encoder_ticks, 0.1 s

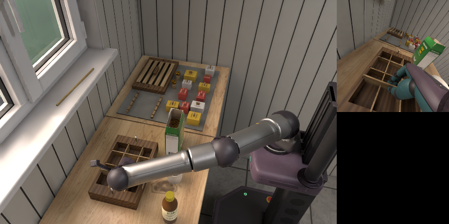R joints -51 76 -48 33 5 91 130, 651 294 66, 30 -8 -95, -8 -100 5, 0, tips 15 39 125, 24 52 126, 6 53 125, -10 43 56, -22 41 51. Torso joints 681. Base. Camera 284 886 1052, 20 -70 -69, -96 -27 -1
1467,2917,1498,2423,2104,3079,3530,0,15,39,125,24,52,126,6,53,125,-10,43,56,-22,41,51,681,0,0,2048

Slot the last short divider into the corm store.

1486,2941,1502,2373,2106,3115,3529,0,16,54,119,22,44,123,5,48,123,-10,43,56,-21,41,52,681,0,0,2048
